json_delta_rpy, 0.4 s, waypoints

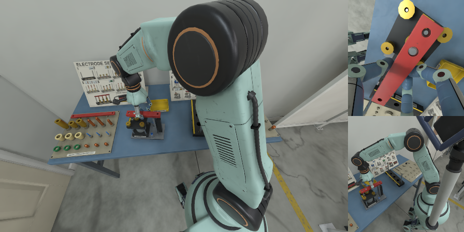R 437 177 1044, -10 -1 -99, 89 -44 -9, 18, tips 0 -31 147, 6 7 143, -8 7 142. Base. Head -24 54. Camera 39 180 1520, 53 -24 -81, -41 -91 0

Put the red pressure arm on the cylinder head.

{"arm": {"position": {"x": -0.4, "y": -0.7, "z": -4.4}, "rotation": {"roll": 0.0, "pitch": 0.0, "yaw": 0.4}, "grip": 0.02, "thumb": {"thumb_x": 0.0, "thumb_y": 18.0, "thumb_z": -7.0}, "index": {"index_x": -2.5, "index_y": -11.0, "index_z": -4.1}, "middle": {"middle_x": 2.2, "middle_y": -9.0, "middle_z": -3.2}}, "base": {"forward": 0.1, "left": -0.1, "turn_left": 0.0}}
